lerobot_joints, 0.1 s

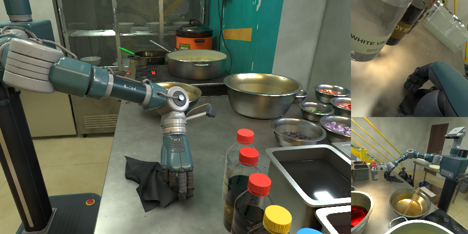R joints 98 60 -121 80 63 -82 118, 552 -485 814, 1 0 -100, 0 -100 0, 45, tips 15 16 124, 24 76 126, 6 76 125, -10 40 66, -21 39 60. Torso joints 615. Camera 474 -988 1253, 10 90 -43, 99 -12 0
{"j1.pos": 98.3, "j2.pos": 59.6, "j3.pos": -121.3, "j4.pos": 80.3, "j5.pos": 63.0, "j6.pos": -81.5, "j7.pos": 118.1, "grip.pos": 47, "thumb_x.pos": 15.3, "thumb_y.pos": 16.5, "thumb_z.pos": 124.4, "index_x.pos": 23.8, "index_y.pos": 76.1, "index_z.pos": 125.5, "middle_x.pos": 6.0, "middle_y.pos": 76.3, "middle_z.pos": 125.1, "ring_x.pos": -10.1, "ring_y.pos": 39.9, "ring_z.pos": 66.5, "little_x.pos": -21.1, "little_y.pos": 38.6, "little_z.pos": 59.9, "t1.pos": 614.5}

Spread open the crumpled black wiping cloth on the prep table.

{"j1.pos": 97.5, "j2.pos": 59.2, "j3.pos": -121.4, "j4.pos": 79.7, "j5.pos": 63.4, "j6.pos": -80.8, "j7.pos": 118.0, "grip.pos": 18, "thumb_x.pos": 16.3, "thumb_y.pos": 38.5, "thumb_z.pos": 119.4, "index_x.pos": 22.8, "index_y.pos": 63.1, "index_z.pos": 122.5, "middle_x.pos": 6.0, "middle_y.pos": 65.3, "middle_z.pos": 122.1, "ring_x.pos": -10.1, "ring_y.pos": 39.9, "ring_z.pos": 63.5, "little_x.pos": -20.1, "little_y.pos": 38.6, "little_z.pos": 56.9, "t1.pos": 613.7}
